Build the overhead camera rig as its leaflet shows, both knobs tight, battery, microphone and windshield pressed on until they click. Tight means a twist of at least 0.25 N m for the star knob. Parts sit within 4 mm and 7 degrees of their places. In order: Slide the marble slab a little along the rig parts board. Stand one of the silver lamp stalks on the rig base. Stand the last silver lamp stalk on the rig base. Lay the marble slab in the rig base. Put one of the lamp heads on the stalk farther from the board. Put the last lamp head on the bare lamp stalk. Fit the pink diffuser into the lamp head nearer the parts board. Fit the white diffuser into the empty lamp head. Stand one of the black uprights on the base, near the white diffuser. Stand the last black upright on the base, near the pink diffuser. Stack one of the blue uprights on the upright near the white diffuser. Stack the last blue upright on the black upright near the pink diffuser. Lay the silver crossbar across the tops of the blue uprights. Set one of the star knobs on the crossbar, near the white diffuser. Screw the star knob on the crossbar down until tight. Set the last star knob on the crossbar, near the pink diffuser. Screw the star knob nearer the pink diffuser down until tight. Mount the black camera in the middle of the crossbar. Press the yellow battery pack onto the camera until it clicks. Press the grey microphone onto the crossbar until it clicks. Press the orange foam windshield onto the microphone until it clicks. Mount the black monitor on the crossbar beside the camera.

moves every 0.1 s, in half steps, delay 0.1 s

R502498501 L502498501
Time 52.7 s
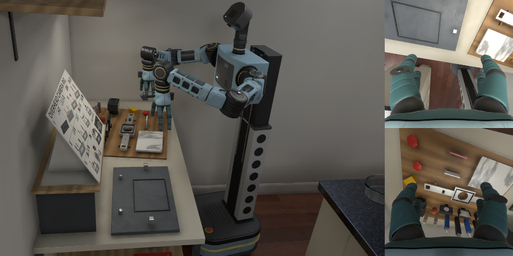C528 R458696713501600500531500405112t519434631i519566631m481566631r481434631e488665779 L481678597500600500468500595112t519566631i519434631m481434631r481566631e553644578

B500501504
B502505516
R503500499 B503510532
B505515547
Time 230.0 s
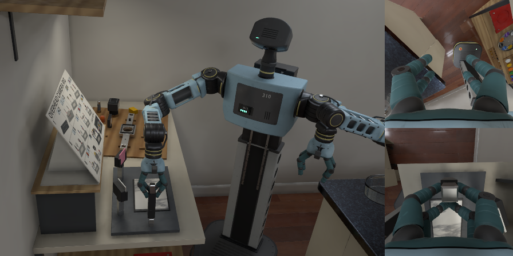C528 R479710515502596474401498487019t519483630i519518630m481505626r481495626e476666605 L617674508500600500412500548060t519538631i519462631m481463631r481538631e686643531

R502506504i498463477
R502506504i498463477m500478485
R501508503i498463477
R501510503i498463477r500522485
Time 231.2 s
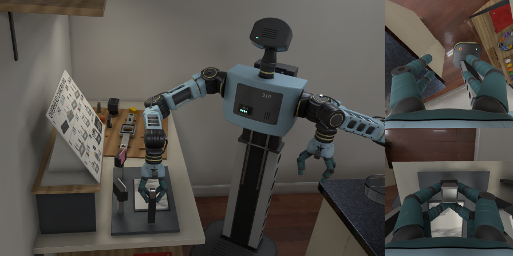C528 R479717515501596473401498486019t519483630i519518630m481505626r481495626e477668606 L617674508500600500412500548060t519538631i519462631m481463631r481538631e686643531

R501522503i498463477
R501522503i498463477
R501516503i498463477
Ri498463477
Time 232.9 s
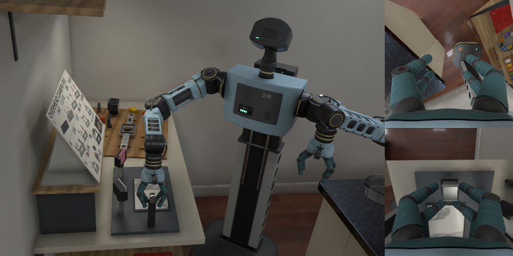C528 R479721515501596473401498486040t519472631i519528631m481518629r481482629e477670607 L617674508500600500412500548060t519538631i519462631m481463631r481538631e686643531

Rt500501500
Rm500503501r500497501
Rm500502500
hold
Rm500501500r500499500
hold
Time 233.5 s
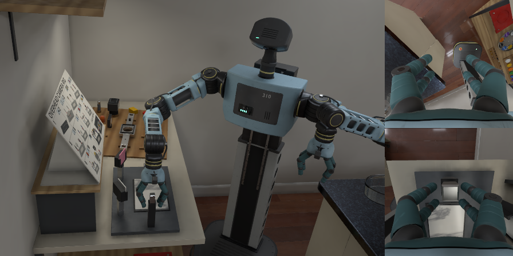C528 R479721515501596473401498486042t519471631i519529631m481529631r481471631e477670607 L617674508500600500412500548060t519538631i519462631m481463631r481538631e686643531

hold
R499488509
R498478518
R497464527
R497458534
R496456538
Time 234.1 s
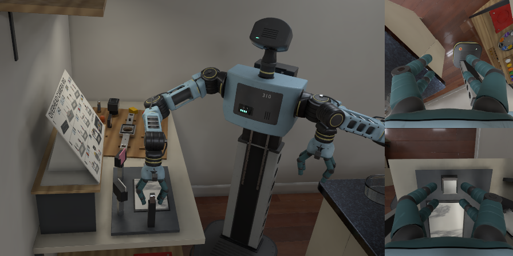C528 R479719517501596473401497486042t519471631i519529631m481529631r481471631e476669609 L617674508500600500412500548060t519538631i519462631m481463631r481538631e686643531

R494458546501504498500
R492462559501512498500
R491468573501522498500
R489470591501530498500
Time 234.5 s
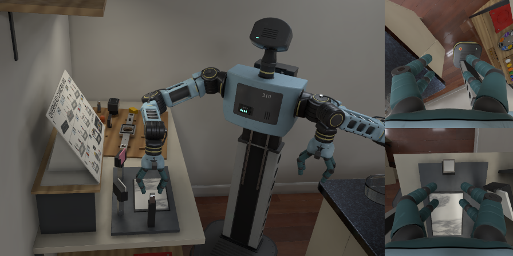C528 R478711524501596473401498488042t519471631i519529631m481529631r481471631e472667615 L617674508500600500412500548060t519538631i519462631m481463631r481538631e686643531

R487470601501536498500
R486468610501538498500
R486468613501540498500
R487468616501540498500
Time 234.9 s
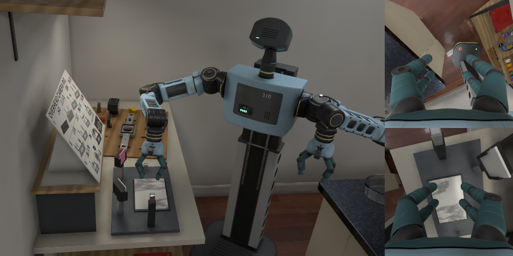C528 R476706540496596473400498507042t519471631i519529631m481529631r481471631e468663630 L617674508500600500412500548060t519538631i519462631m481463631r481538631e686643531

R487468616502542497500
R486470617502542497500
R484472616502542497500
R481474614502542497500
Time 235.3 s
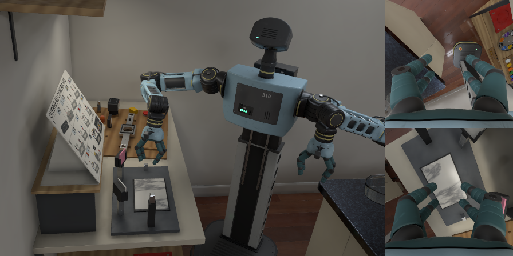C528 R473701559490596474405499531042t519471631i519529631m481529631r481471631e467654649 L617674508500600500412500548060t519538631i519462631m481463631r481538631e686643531

R476476613502540497500
R472478613502540497500e549416597
R467480612501538498500
R463484612501534498500
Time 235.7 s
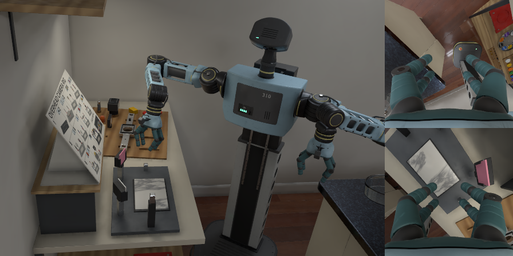C528 R468697578486596477415500552042t519471631i519529631m481529631r481471631e472640667 L617674508500600500412500548060t519538631i519462631m481463631r481538631e686643531

R459488610500530500500
R454492606500528500500e574440565
R450494606502528501500
R447496604502528501500
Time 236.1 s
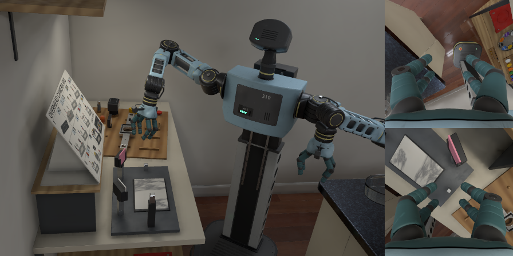C528 R461695596482596480426500567042t519471631i519529631m481529631r481471631e485626681 L617674508500600500412500548060t519538631i519462631m481463631r481538631e685644530

R444498604502528501500
R443498602500528500500
R443498602500526500500
R445498603500526500500
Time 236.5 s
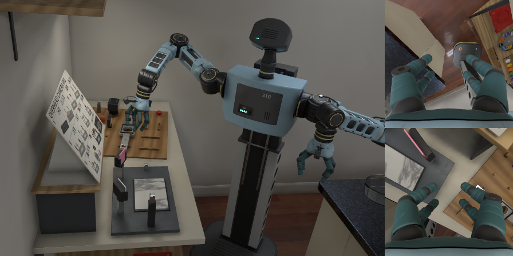C528 R451694613479596483438500578042t519471631i519529631m481529631r481471631e496621688 L617674508500600500412500548060t519538631i519462631m481463631r481538631e686644531

R445496603502526501500t500501500i500499500m500499500r500502500e537494520
R445498603502528501500r500501500
R445498603502528501500
R445500603502528501500
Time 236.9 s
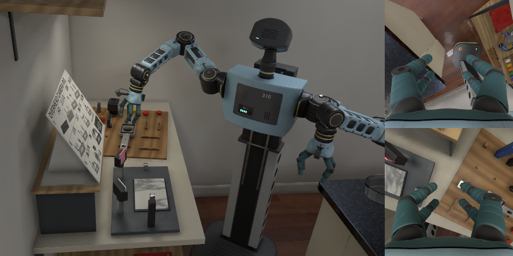C528 R441694630477596486450501587041t519472631i519529631m481528631r481472631e503619692 L617674508500600500412500548060t519538631i519462631m481463631r481538631e686643531

R443500602502526501500
R443500602502528501500
R442502600501528503500
R438504598501530503500e493514500
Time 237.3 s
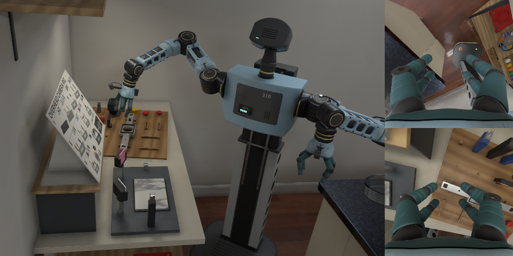C528 R431694647475596490465501594040t519472631i519528631m481528631r481472631e506619694 L617674508500600500412500548060t519538631i519462631m481463631r481538631e686643531

R434506593501532503500
R428512589502528501500
R421516580502522501500
R414526566502518501500
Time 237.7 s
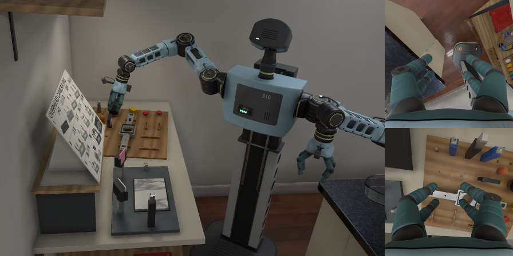C528 R420695663473596494482501598040t519472631i519528631m481528631r481472631e503622693 L617674509500600500412500548060t519538631i519462631m481463631r481538631e685644531

R408532552502518501500
R410534539502518501500
R418532530502516504500
R432530520502510504500
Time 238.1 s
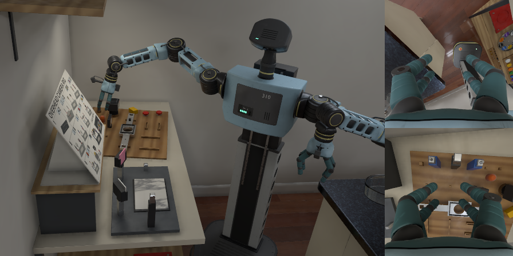C528 R404700673474596497492501600040t519472631i519528631m481528631r481472631e492628688 L616674509500600500412500548060t519538631i519462631m481463631r481538631e686644531

R446528513502506504500
R459526504
R471522500
R482516498
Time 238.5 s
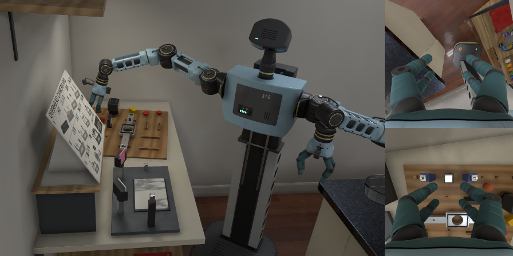C528 R394706676473596499497500600040t519472631i519528631m481528631r481472631e483634682 L616674509500600500412500548060t519538631i519462631m481463631r481538631e685644531

hold
hold
hold
hold
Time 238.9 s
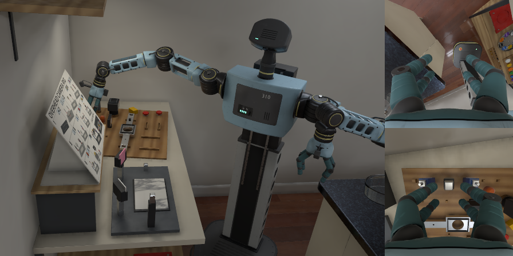C528 R391708676472596499497500600040t519472631i519528631m481528631r481472631e481636679 L616674509500600500412500548060t519538631i519462631m481463631r481538631e685644530

hold
hold
R503498499
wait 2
R504506501
R506518502
R506528502500502500500
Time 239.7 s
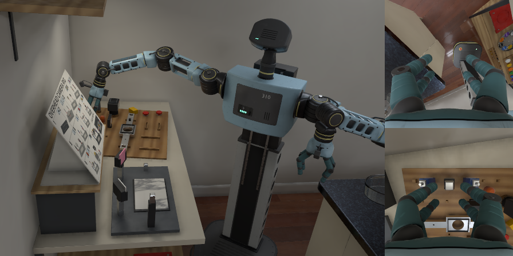C528 R391708676472596499497500600040t519472631i519528631m481528631r481472631e481636679 L616674508500600500412500548060t519538631i519462631m481463631r481538631e685644530

R504534501
R502536501
R504538501
R503538499
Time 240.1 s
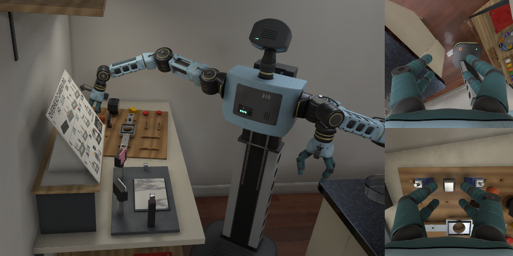C528 R392714676472596500498500600040t519472631i519528631m481528631r481472631e480638679 L616674509500600500412500548060t519538631i519462631m481463631r481538631e685644530

R504536501
R503532502
R503526502
R502516501
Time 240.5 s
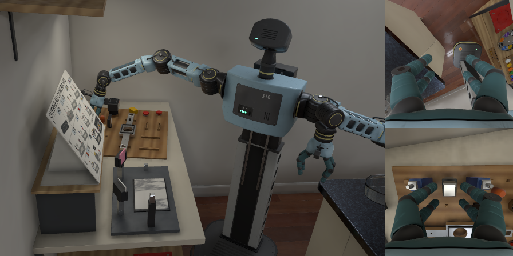C528 R392720676472596500498500600040t519472631i519528631m481528631r481472631e479640677 L616674508500600500412500548060t519538631i519462631m481463631r481538631e685644530

hold
hold
hold
R503498502t500506500i500495500m500494500r500506500
Rt500512500i500489500m500488500r500512500
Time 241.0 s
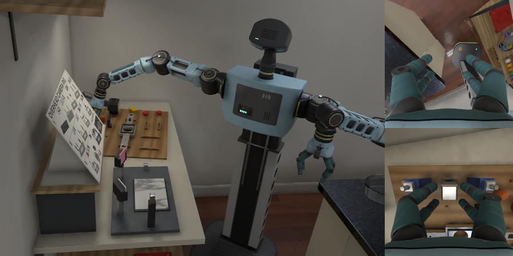C528 R392723676472596500498500600040t519472631i519528631m481528631r481472631e478640676 L616674508500600500412500548060t519538631i519462631m481463631r481538631e685644530

Rt500512500i500488500m500488500r500512500
Rt500503499i500496499m500496499r500504499
Rt500512495i500481493m500481492r500519492
Rt500523489i500466482m500468482r500532482
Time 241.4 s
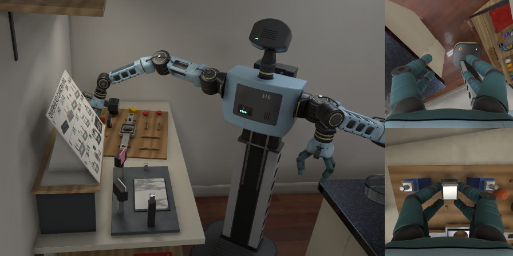C528 R392723676472596500498500600023t519481631i519521631m481518631r481482631e478640676 L616674508500600500412500548060t519538631i519462631m481463631r481538631e685644530

Rt500529484i500458473m500461474r500539474
Rm500473480r500527480
Rt500528485i500458472m500473480r500527480
Rm500473481
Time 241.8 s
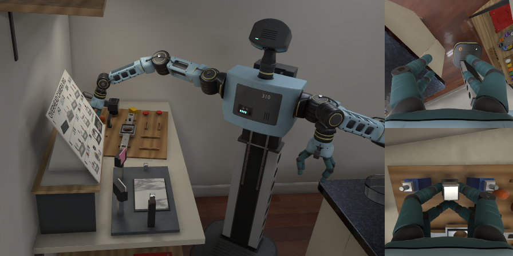C528 R392723676472596500498500600019t519484629i519519630m481505626r481495626e478640676 L616674509500600500412500548060t519538631i519462631m481463631r481538631e685644530

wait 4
R504496501
Rt500527486i500458473m500474481r500526481
hold
hold
R503484499
R503470499
R503456499
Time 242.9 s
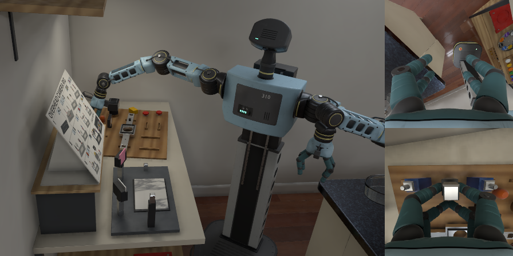C528 R392722676472596500498500600019t519484629i519519630m481505626r481495626e478640677 L616674509500600500412500548060t519538631i519462631m481463631r481538631e685644530

R506448499
R514448497500496500500t500526487r500526482e521484523
R527452491500490500500
R549458484500484500500
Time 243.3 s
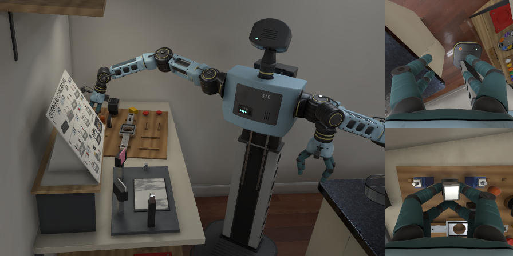C528 R392715675472596500498500600019t519484629i519519630m481505626r481495626e481637679 L616674508500600500412500548060t519538631i519462631m481463631r481538631e686644531

R570460477500478500500
R587458469498472499500
R597458461498468499500i500459474m500475482
R598462452499466497500
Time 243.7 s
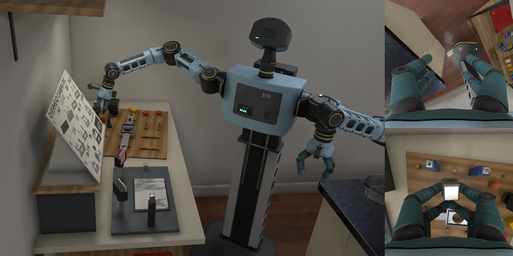C528 R402708672472596497487499599019t519484629i519519630m481505626r481495626e489631687 L616674509500600500412500548060t519538631i519462631m481463631r481538631e686643531

R593468446499466497500
R580476447499462497500
R565484452498458499500t500525488m500475483r500525483
R554490454498456499500e531504515
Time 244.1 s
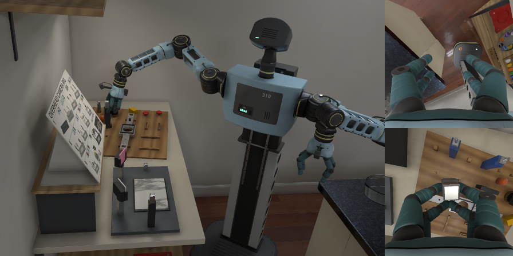C528 R419702663473596491464499593019t519484629i519519630m481505626r481495626e500624693 L617674508500600500412500548060t519538631i519462631m481463631r481538631e686643531

R549494453498454499500
R549496451498454499500
R548498448498454499500t500525488i500460475m500476483r500524483
R548498445498454499500i500461475
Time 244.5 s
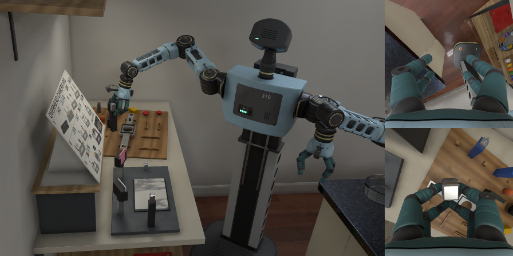C528 R427701655477596485441499581019t519484630i519519630m481505626r481495626e505624695 L616674509500600500412500548060t519538631i519462631m481463631r481538631e685644530

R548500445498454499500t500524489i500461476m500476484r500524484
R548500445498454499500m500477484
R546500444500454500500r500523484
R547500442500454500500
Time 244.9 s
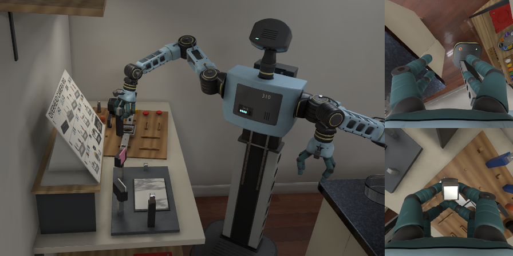C528 R435701645482596479422499562019t519483630i519519630m481505626r481495626e507624696 L616674509500600500412500548060t519538631i519462631m481463631r481538631e685644530

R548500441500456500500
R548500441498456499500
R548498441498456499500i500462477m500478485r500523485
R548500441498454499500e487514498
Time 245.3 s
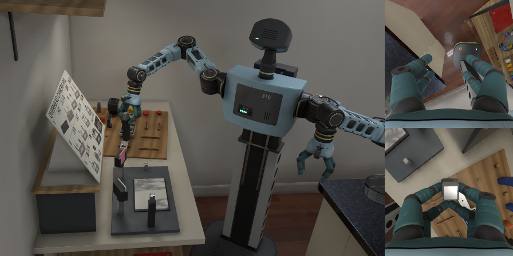C528 R443702635488596475408499540019t519483630i519519630m481505626r481495626e506625696 L617674508500600500412500548060t519538631i519462631m481463631r481538631e685644530

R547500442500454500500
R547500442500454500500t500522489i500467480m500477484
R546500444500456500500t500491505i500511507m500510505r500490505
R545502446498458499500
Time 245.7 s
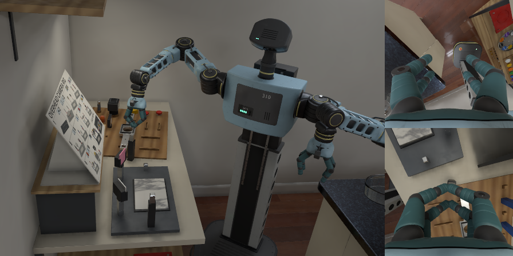C528 R452702625495596473401499514000t519494626i519504625m481505626r481495626e503627695 L617674508500600500412500548060t519538631i519462631m481463631r481538631e685644530

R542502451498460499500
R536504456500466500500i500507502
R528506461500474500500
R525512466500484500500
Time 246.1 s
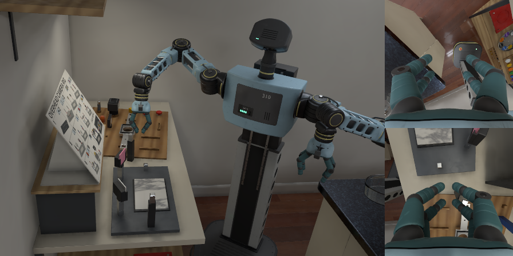C528 R458702616501596472400499492013t519485631i519514631m481514631r481486631e499628693 L617674508500600500412500548060t519538631i519462631m481463631r481538631e685644530

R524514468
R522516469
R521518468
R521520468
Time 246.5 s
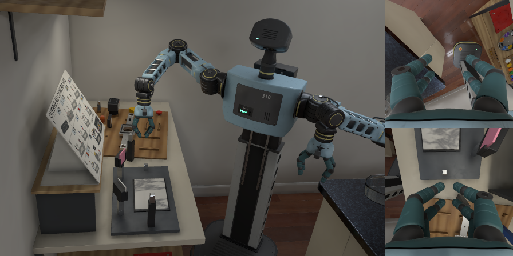C528 R462705611502596473401499487014t519485631i519515631m481515631r481485631e495629691 L617674508500600500412500548060t519538631i519462631m481463631r481538631e685644530

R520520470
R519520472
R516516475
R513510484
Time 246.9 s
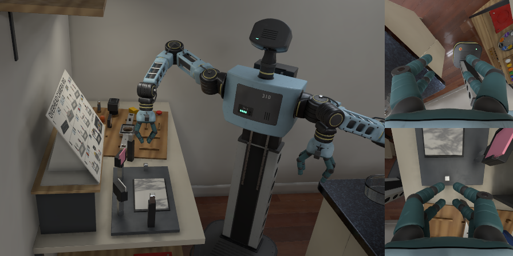C528 R465709605503596473401499487014t519485631i519515631m481515631r481485631e491630688 L617674508500600500412500548060t519538631i519462631m481463631r481538631e685644530

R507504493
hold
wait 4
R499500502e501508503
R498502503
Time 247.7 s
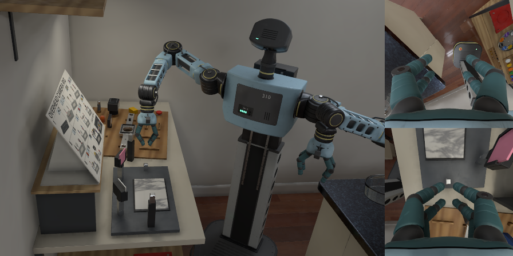C528 R466710604503596472401499487014t519485631i519515631m481515631r481485631e489631687 L617674508500600500412500548060t519538631i519462631m481463631r481538631e685644530

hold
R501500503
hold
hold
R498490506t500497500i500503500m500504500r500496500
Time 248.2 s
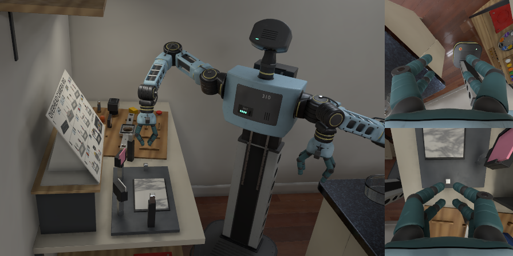C528 R466710604503596472401499487014t519485631i519515631m481515631r481485631e489631687 L617674508500600500412500548060t519538631i519462631m481463631r481538631e685644530

R494480513t500494500i500506500m500506500r500494500
R487466523t500490500i500509500m500510500r500490500
R482460531500502500500t500495500i500505500m500505500r500495500
R473464545501512498500t500494500i500507500m500507500r500493500
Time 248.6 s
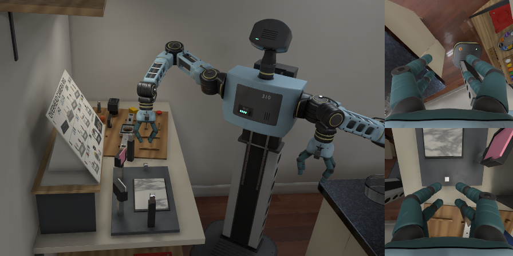C528 R464706606502596472401499487027t519478631i519521631m481521631r481479631e491631688 L617674508500600500412500548060t519538631i519462631m481463631r481538631e685644530

R463476557501524498500t500496500i500505500m500505500r500495500
R455488569503534499500t500496500
R450494573503538499500t500497500i500503500m500504500r500496500
R451498571504536501500i500502500m500502500
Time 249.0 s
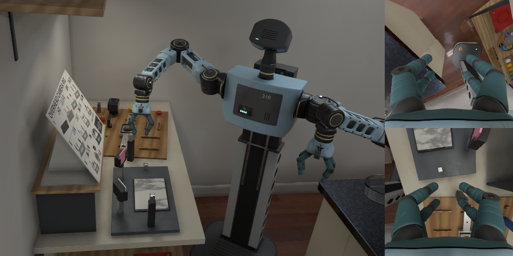C528 R458703615499596473400499500037t519473631i519527631m481527631r481473631e497628692 L617674508500600500412500548060t519538631i519462631m481463631r481538631e685644530

R456500564504534498500t500498500i500502500m500502500e521496511
R465504554503530499500
R473508542503524499500
R483516530
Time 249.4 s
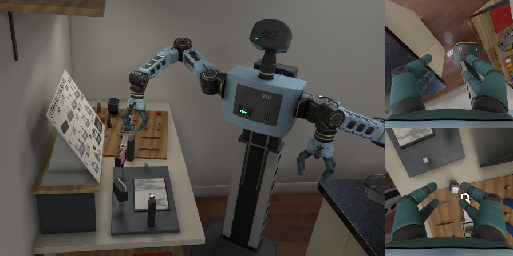C528 R450703625495597475402500520041t519471631i519528631m481529631r481471631e501627694 L617674508500600500412500548060t519538631i519462631m481463631r481538631e685644530

R489526521502508501500
R496530514
R496528509
R501518506
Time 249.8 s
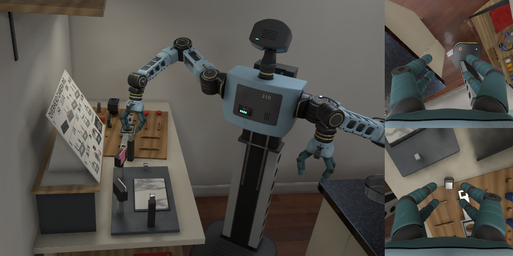C528 R448707629494597476403500525042t519471631i519529631m481529631r481471631e501627694 L617674508500600500412500548060t519538631i519462631m481463631r481538631e685644530

hold
hold
hold
hold
R501510503
